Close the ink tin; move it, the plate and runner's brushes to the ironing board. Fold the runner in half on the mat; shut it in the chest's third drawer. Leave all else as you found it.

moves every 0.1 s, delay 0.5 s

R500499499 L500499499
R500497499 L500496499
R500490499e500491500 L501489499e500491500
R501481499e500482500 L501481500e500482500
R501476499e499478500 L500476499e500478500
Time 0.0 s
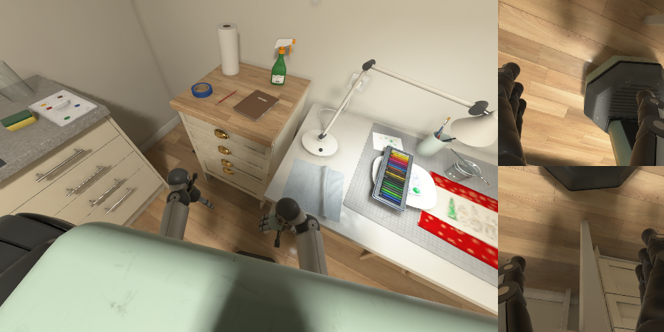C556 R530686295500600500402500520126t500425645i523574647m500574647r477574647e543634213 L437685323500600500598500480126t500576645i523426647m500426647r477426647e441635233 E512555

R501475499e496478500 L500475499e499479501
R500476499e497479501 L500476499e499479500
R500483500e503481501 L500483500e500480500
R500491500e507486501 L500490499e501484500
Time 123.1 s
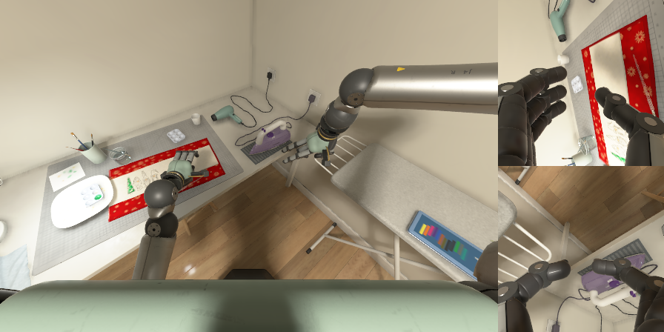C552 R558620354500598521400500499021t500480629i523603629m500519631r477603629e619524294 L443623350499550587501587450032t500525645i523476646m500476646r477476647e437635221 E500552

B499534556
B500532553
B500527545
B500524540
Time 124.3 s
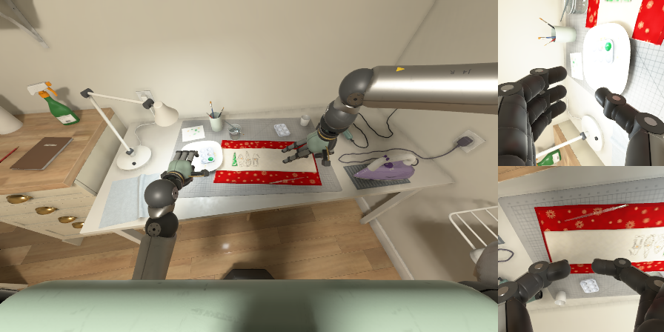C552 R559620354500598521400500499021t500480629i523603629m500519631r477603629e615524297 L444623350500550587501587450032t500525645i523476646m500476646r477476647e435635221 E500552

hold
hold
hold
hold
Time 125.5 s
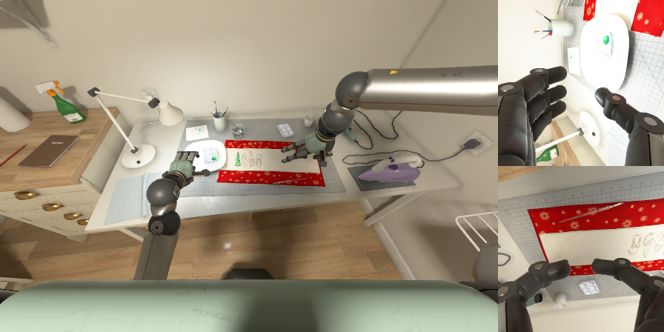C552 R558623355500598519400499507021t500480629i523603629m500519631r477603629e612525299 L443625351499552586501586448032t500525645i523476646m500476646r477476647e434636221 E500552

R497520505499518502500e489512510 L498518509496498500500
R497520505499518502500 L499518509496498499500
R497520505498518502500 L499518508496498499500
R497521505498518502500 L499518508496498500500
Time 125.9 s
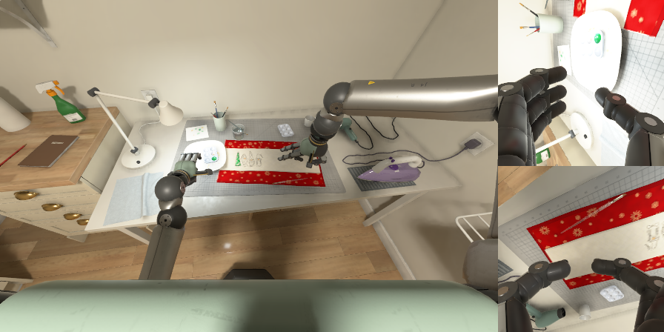C552 R557633357503599515406497534021t500480629i523603629m500519631r477603629e608531304 L443633355496557582503582443032t500525645i523476646m500476646r477476647e435636225 E500552

R497521505498518502500 L499517509496498500500
R497521505498518502500 L499518509496497500500
R497520505498518502500 L499518508496497499500
R497521505498518502500 L499518509496498499500
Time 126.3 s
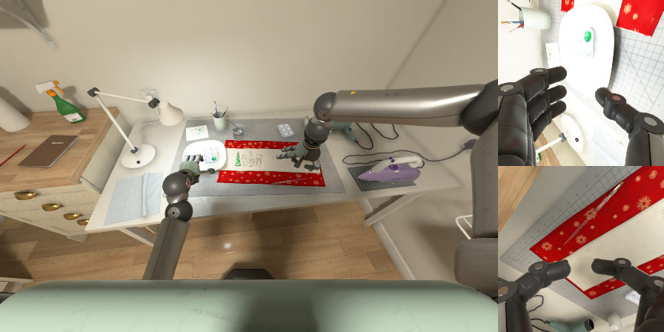C552 R556642360504599512419496558021t500480629i523603629m500519631r477603629e603537308 L443642359495562578506579438032t500525645i523476646m500476646r477476647e436637230 E500552

R497521505498518502500 L499517509496498500500
R497520505499518502500e488515506 L499517509496498500500
R496520505499518502500 L499518508496498500500
R497520505498517502500 L500517508496498499500
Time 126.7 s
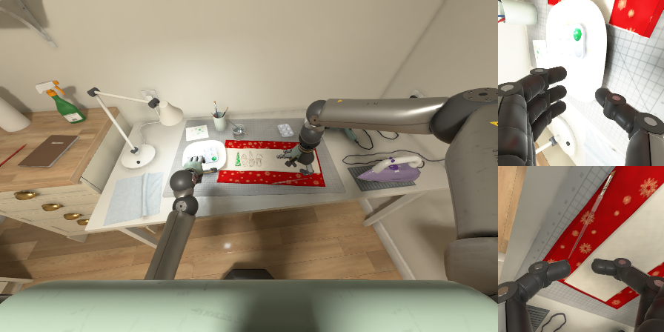C552 R555652362503600507438497578021t500480629i523603629m500519631r477603629e599544312 L442650363492567574508575434032t500525645i523476646m500476646r477476647e436637235 E500552

R498517503498514502500 L499513507497499499500
R499511502499510501500 L499510504498499500500
R499505501500505500500 L500504501
hold
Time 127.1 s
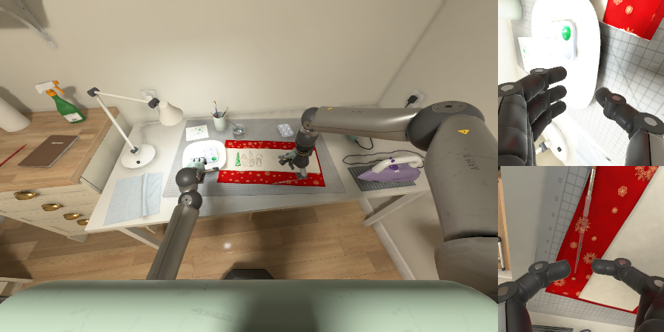C552 R553661365502600503462498592021t500480629i523603629m500519631r477603629e594552314 L442658368490571570511570430032t500525645i523476646m500476646r477476647e437636240 E500552

hold
hold
L500500499
hold
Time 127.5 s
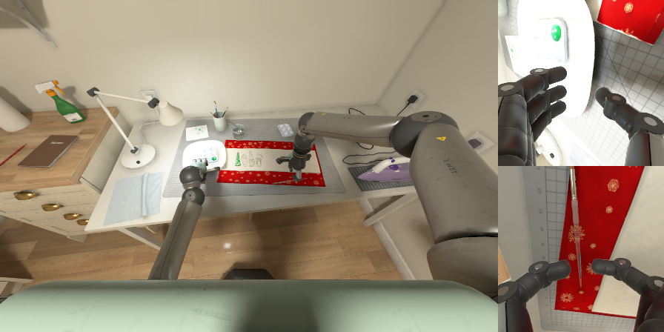C552 R553668367500600500480501598021t500480629i523603629m500519631r477603629e590558315 L442664370489574566512567427032t500525645i523476646m500476646r477476647e439636244 E500552

hold
hold
R499499500
hold
hold
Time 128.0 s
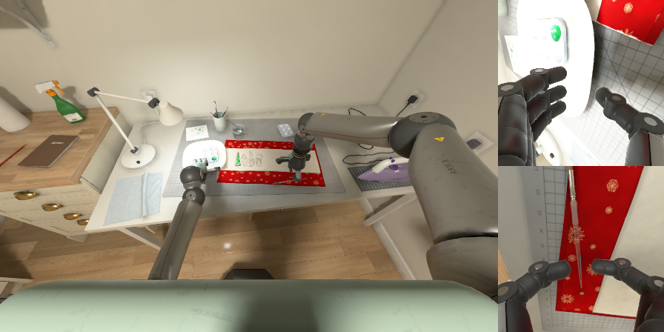C552 R553668367501600500481500598021t500480629i523603629m500519631r477603629e590558316 L442664371489574566512567427032t500525645i523476646m500476646r477476647e439636244 E500552

hold
R500505497
R501513496
R501521495
R501524495
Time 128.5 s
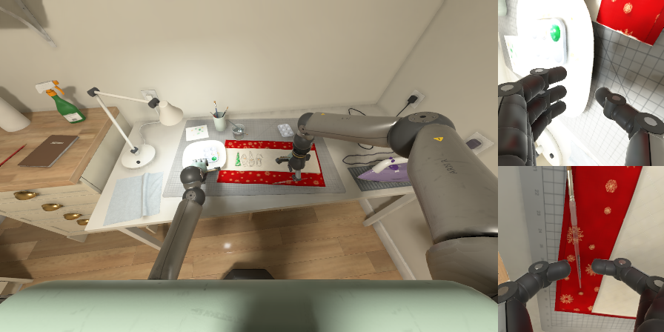C552 R552668367501600500480500598021t500480629i523603629m500519631r477603629e589558316 L442664371489574566512567427032t500525645i523476646m500476646r477476647e439636244 E500552

R501521496
R500513498
R500508499
R500505499
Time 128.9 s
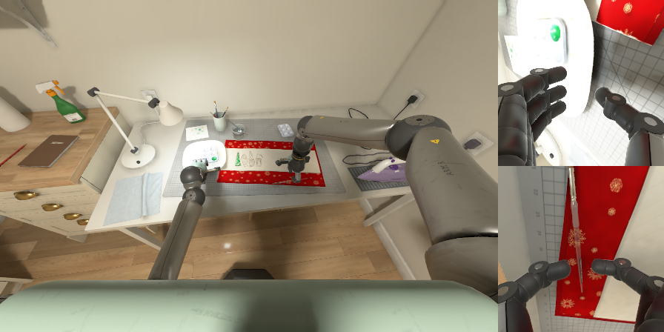C552 R553672367501600500480500598021t500480629i523603629m500519631r477603629e589560316 L442664371489574566512567427032t500525645i523476646m500476646r477476647e439636244 E500552

R499503499
hold
R500499499
hold
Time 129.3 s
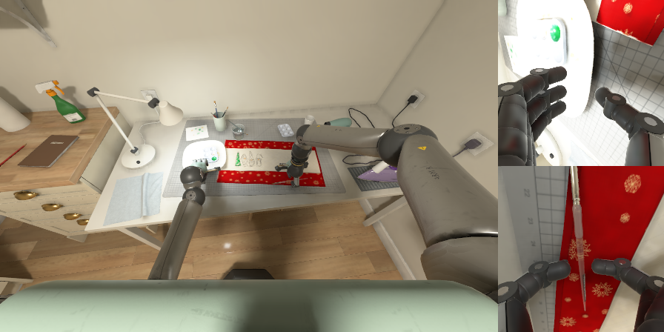C552 R553680365501600500480501598021t500480629i523603629m500519631r477603629e587566315 L442664371489574566512567427032t500525645i523476646m500476646r477476647e439636244 E500552

Rt500502500m500498500
Rt500505500m500495500
Rm500495500
Rt500504500m500495500
Rt500503500m500495500
Rt500503500m500495500
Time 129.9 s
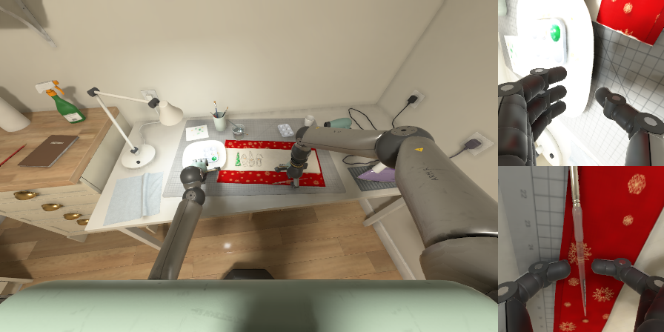C552 R553682365501600500480500598021t500480629i523603629m500519631r477603629e587567315 L442664371489574566512567427032t500525645i523476646m500476646r477476647e439636244 E500552

Rt500504500m500495500
Rt500504500m500495500
Rt500505499m500495500
Rt500502499m500499500
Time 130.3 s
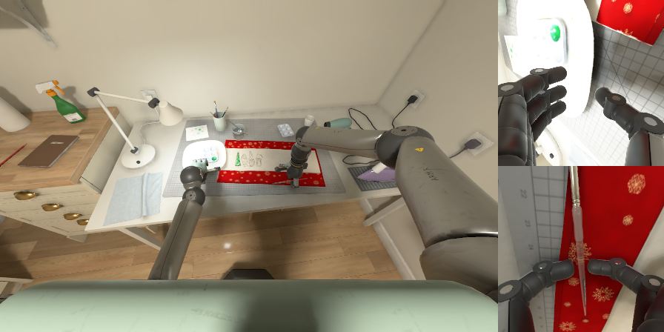C552 R553682365501600500480500598012t500484629i523603629m500514631r477603629e587567315 L442664371489574566512567427032t500525645i523476646m500476646r477476647e439636244 E500552

Rt500501498i500499501m500497497r500499501
Rt500502498i500494505m500494496r500494505
hold
Rt500503498i500494505r500494505
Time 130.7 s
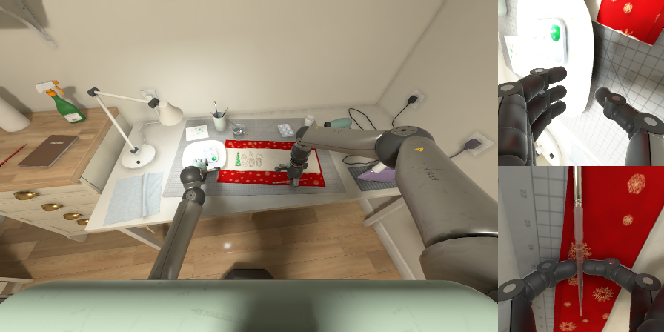C552 R553682365501600500480500598003t500488630i523603629m500508631r477603629e587567315 L442664371489574566512567427032t500525645i523476646m500476646r477476647e439636244 E500552

Ri500494505r500494505
Ri500494505r500494505
Ri500494505r500494505
R500499498
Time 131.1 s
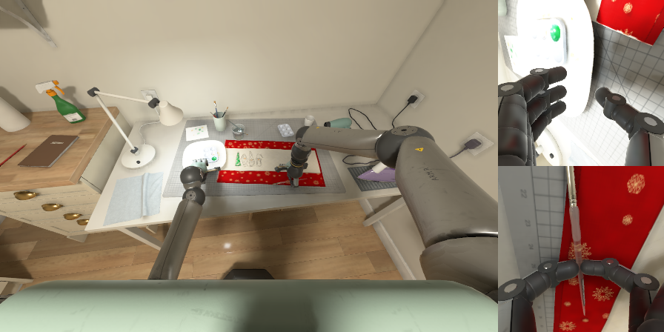C552 R553681365501600500480500598001t500488629i523601630m500507630r477601631e587567315 L442664371489574566512567427032t500525645i523476646m500476646r477476647e439636244 E500552

R500496498
R500493498
R500491498
R500489499e499492502
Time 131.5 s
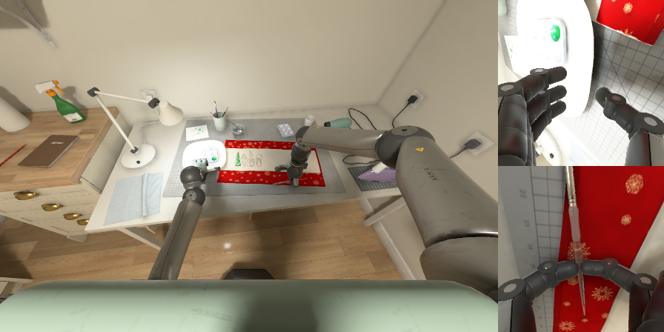C552 R553681366501600500481500598001t500488629i523597634m500507630r477596635e587567315 L442664371489574566512567427032t500525645i523476646m500476646r477476647e439636244 E500552

R500489499
R499489499
R499484499
R500478499
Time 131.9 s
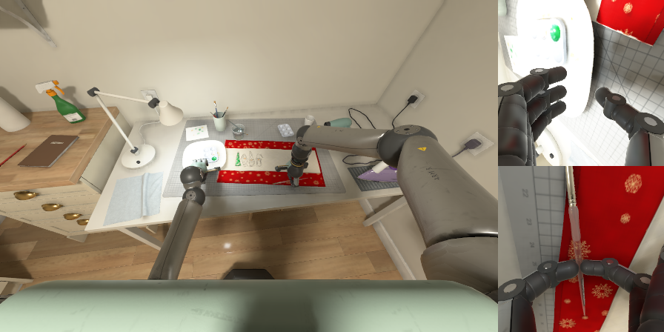C552 R553680365501600500480500598001t500488629i523593638m500507630r477592638e588566315 L442664371489574566512567427032t500525645i523476646m500476646r477476647e439636244 E500552

R500475499501499500500
R501472498502499500500
R501462496503498500500e515477494
R503452494505496500500e520470492 Le501499503
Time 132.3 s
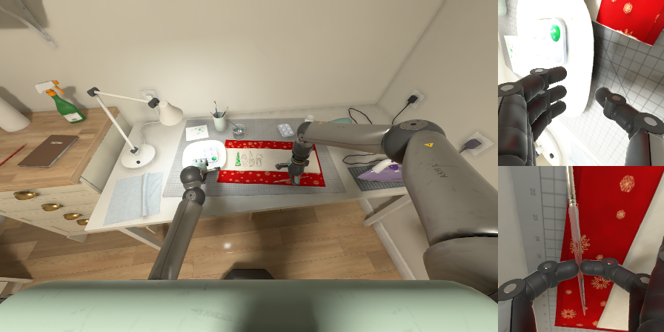C552 R553676365501600500480500598001t500488629i523592638m500507630r477591638e589563315 L442664371489574566512567427032t500525645i523476646m500476646r477476647e439636244 E500552

R505449491506494499500e524469488
R507449487507494499500e526472484
R507449486507494499500e525473482
R507450487507494499500
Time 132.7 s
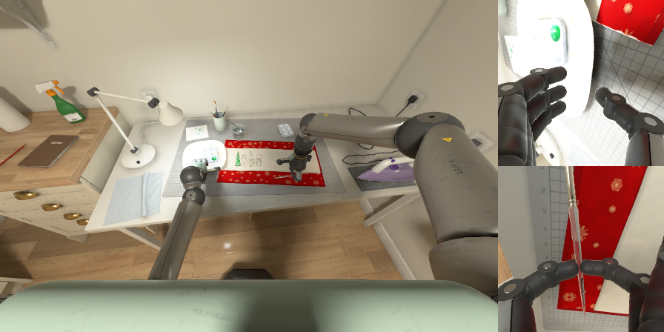C552 R553665365500600502480498598001t500488629i523592638m500507630r477591638e593557314 L442664371489574566512567427032t500525645i523476646m500476646r477476647e439636244 E500552

R505460489506495499500
R504471492504497500500
R502485496502498500500
R500494499
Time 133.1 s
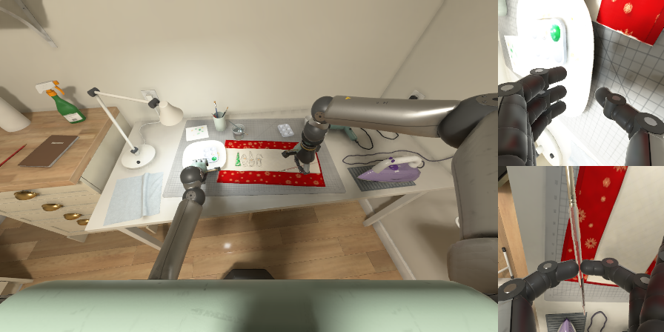C552 R555644362500599511472489595001t500488629i523592638m500507630r477591638e604544309 L442664371489574566512567427032t500525645i523476646m500476646r477476647e439636244 E500552

hold
hold
L499499499
hold
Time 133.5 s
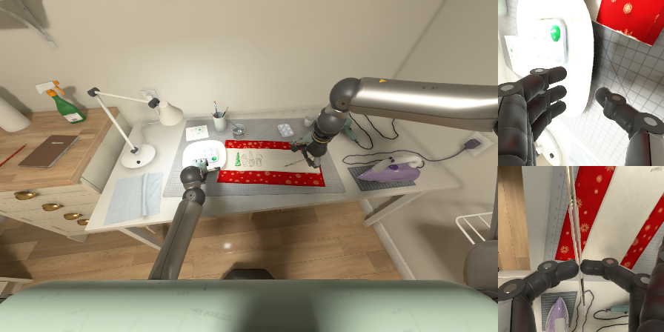C552 R558627358500598520465481592001t500488629i523592638m500507630r477591638e613536302 L442664371489574566512567427032t500525645i523476646m500476646r477476647e439636245 E500552

R499499498
hold
hold
hold
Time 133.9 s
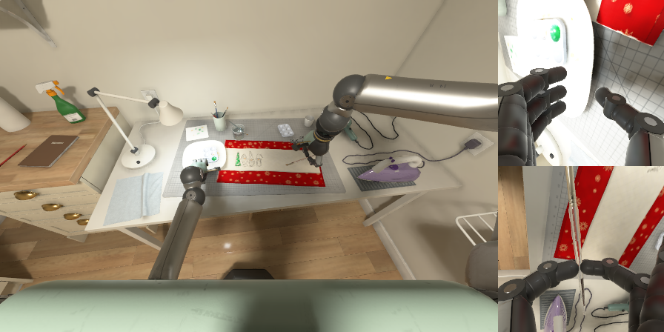C552 R558626358500598521464480591001t500488629i523592638m500507630r477591638e614535301 L441664371489574566512567427032t500525645i523476646m500476646r477476647e439636244 E500552

L499503502
L499507505
L499512509
L498515511
L498514509
L498511505
L498507504
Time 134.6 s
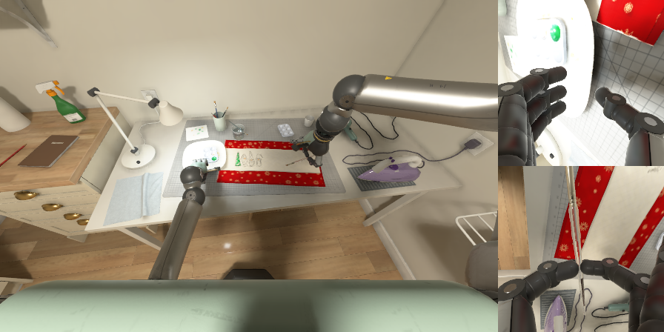C552 R558626358500598521464480591001t500488629i523592638m500507630r477591638e613535301 L441665371489574566512567427032t500525645i523476646m500476646r477476647e439636245 E500552

L498504506
R499499499 L498502508
L499501508
L499500506
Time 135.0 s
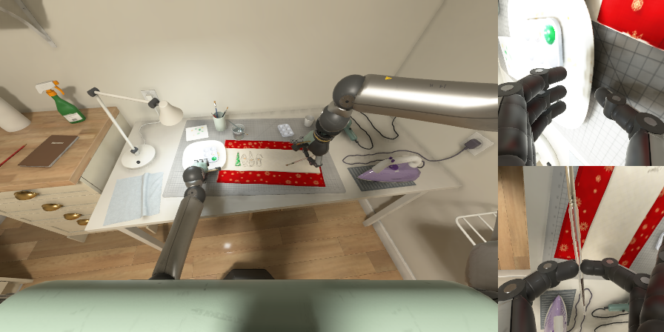C552 R558626358500598521464480591001t500488629i523592638m500507630r477591638e613535301 L441671376489574566512567427032t500525645i523476646m500476646r477476647e441636247 E500552

L499500504
Lt500501501
L499500501
hold
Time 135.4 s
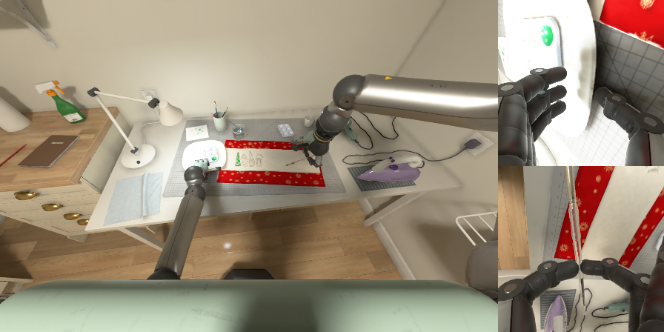C552 R558626358500598521464480591001t500488629i523592638m500507630r477591638e613535301 L440674379489574566512567427032t500525645i523476646m500476646r477476647e442635250 E500552

hold
Lm500501500r500503499
L499500500500500500500i500504500m500504500r500506499
Lr500505500
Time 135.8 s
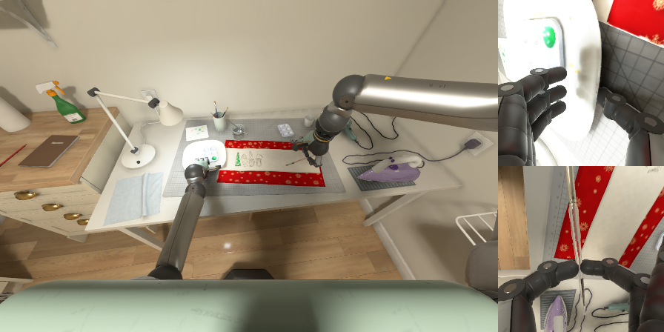C552 R558626358500598521464480591001t500488629i523592638m500507630r477591638e613535301 L440674381489574566512567427032t500525645i523476646m500476646r477476647e442635252 E500552

Lm500504500r500504500
Li500504500m500504500r500504500
Lm500504500r500505500
Li500504500m500504500
Li500504500m500504500r500504500
Lm500504500r500505500
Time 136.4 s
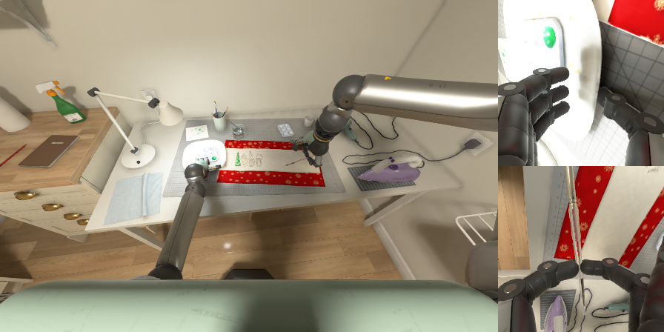C552 R558626358500598521464480591001t500488629i523592638m500507630r477591638e613535301 L440673381489574566512567427028t500525645i523479646m500479646r477481646e442635253 E500552

Li500504500m500504500r500505500
Li500504500m500504500r500505500
Li500504500m500504500r500505500
Li500504500m500504500r500505500
Li500504500m500504500r500505500
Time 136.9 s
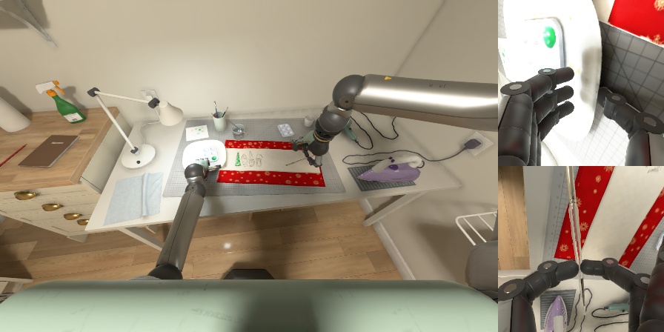C552 R558626358500598521464480591001t500488629i523592638m500507630r477591638e613535301 L440673381489574566512567427023t500525645i523484646m500485646r477486646e442635253 E500552

Li500504500m500504500r500503500
Li500504500m500504500
Li500504500m500504500
Lt500499500i500499500m500499500
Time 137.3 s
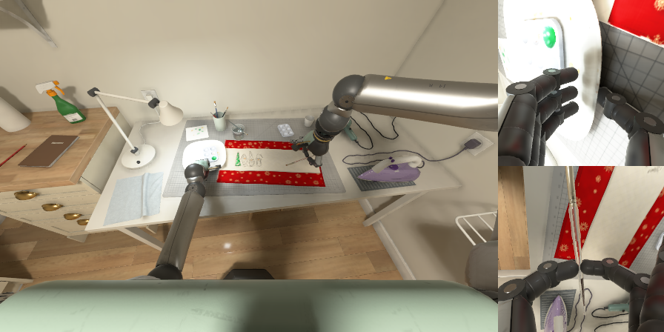C552 R558626358500598521464480591001t500488629i523592638m500507630r477591638e613535301 L440673381489574566512567427018t500525645i523488646m500489646r477492647e442635253 E500552

Lt500493498i500501499m500501499r500503499
Lt500485495i500505497m500505497r500507496
Lt500478491i500509495m500510495r500511494
Lt500480492i500508496
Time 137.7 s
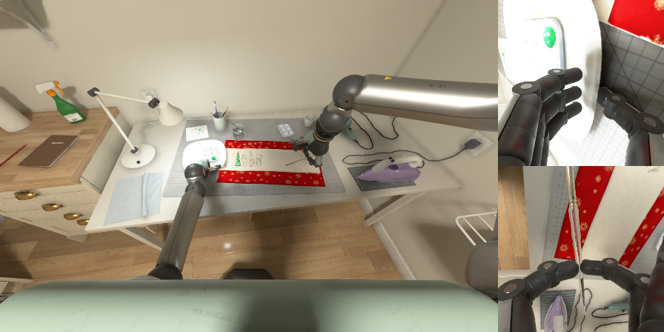C552 R558626358500598521464480591001t500488629i523592638m500507630r477591638e613535301 L440673381489574566512567427013t500525645i523493646m500494646r477496647e442635253 E500552

Li500507498m500507497r500511496
L499499498
L499500498t500484493
L500501497t500483493m500507498r500512495
L500501497i500506497r500512494
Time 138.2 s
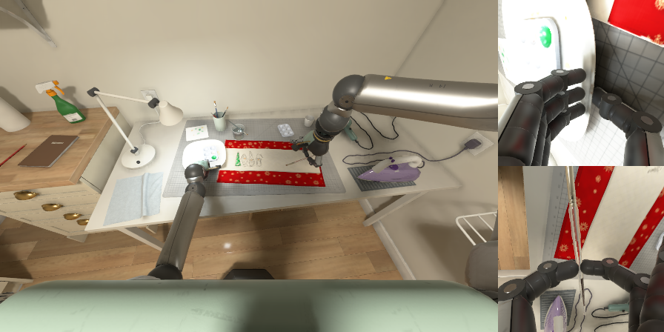C552 R558626358500598521464480591001t500488629i523592638m500507630r477591638e613535301 L440674381489574566512567427001t500517643i523498644m500499644r477500644e442635252 E500552

L500500497
L500500497
hold
hold
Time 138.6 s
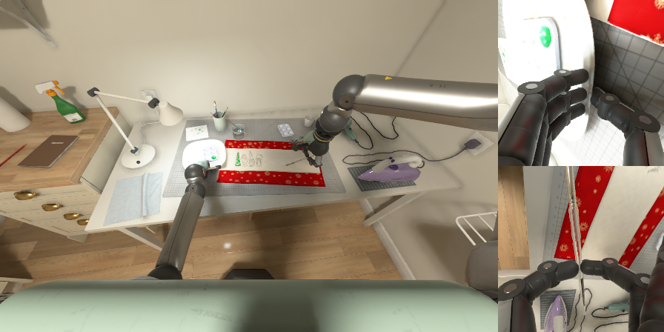C552 R558626358500598521464480591001t500488629i523592638m500507630r477591638e613535301 L440674381489574566512567427000t500517643i523499644m500500644r477500645e442635252 E500552

hold
hold
hold
L498498498
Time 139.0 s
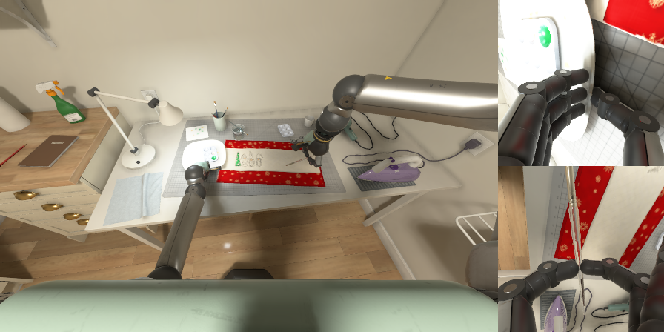C552 R558626358500598521464480591001t500488629i523592638m500507630r477591638e613535301 L440675380488574566512567427000t500517643i523499644m500500645r477500646e442635251 E500552

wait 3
L500498499503500500500
L500497499508500501500
L499496498513500501500t500482492i500507497m500508496r500513493
L499495498516500502500
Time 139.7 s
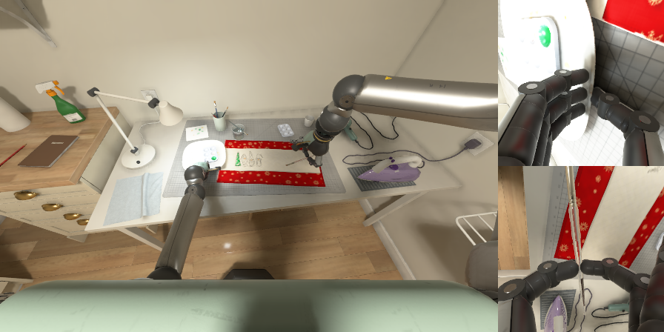C552 R558626358500598521464480591001t500488629i523592638m500507630r477591638e613535301 L439675380489574566512567427000t500517643i523499644m500500645r477500646e442635251 E500552

L500494498517500502500
L500493498518500502500
L500492498518500503500
L499491498519499503500
